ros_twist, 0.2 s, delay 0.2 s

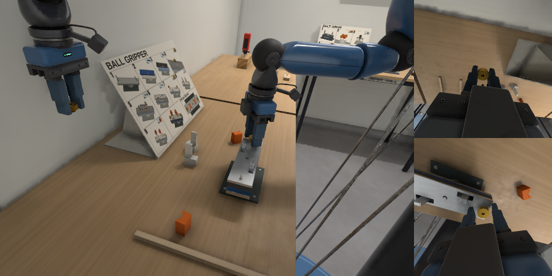R 318 -118 92, -1 0 -100, 50 -86 0, 39. L 695 109 209, 0 0 -100, -2 -100 0, 25. Base. Camera 292 459 426, 23 -82 -52, -95 -30 6

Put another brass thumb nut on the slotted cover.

right_twist: {linear: {x: 0.005, y: -0.001, z: 0.080}, angular: {x: -0.01, y: -0.04, z: -0.04}}
right_gripper: {position: 0.039}
left_twist: {linear: {x: -0.122, y: -0.017, z: -0.013}, angular: {x: 0.00, y: 0.00, z: 0.00}}
left_gripper: {position: 0.019}
cmd_vel: {linear: {x: 0.000, y: 0.000}, angular: {z: 0.00}}
